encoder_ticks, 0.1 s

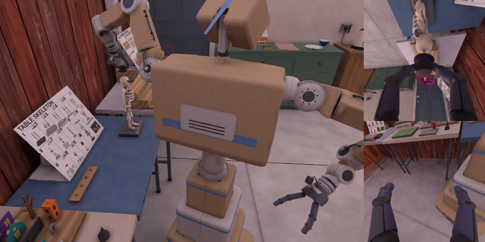R joints -20 83 -51 118 -59 15 72, -113 -324 152, -65 56 -51, 74 62 -26, 126, tips 0 -74 146, 0 74 147. L joints 152 24 97 101 59 20 61, 290 652 430, 49 11 -87, -24 97 -1, 24, tips 0 20 145, 0 -20 146. Torso joints 537. Base. Camera -763 -207 881, 77 36 -53, 42 -91 -1
1825,2990,1473,3388,1381,2224,2872,126,0,-74,146,0,74,147,3776,2324,3149,3192,2718,2281,2747,24,0,20,145,0,-20,146,537,0,0,2048

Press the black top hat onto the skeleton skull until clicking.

1825,2990,1473,3388,1381,2224,2872,126,0,-74,146,0,74,147,3769,2329,3153,3195,2717,2272,2742,9,0,4,139,0,3,136,537,0,0,2048
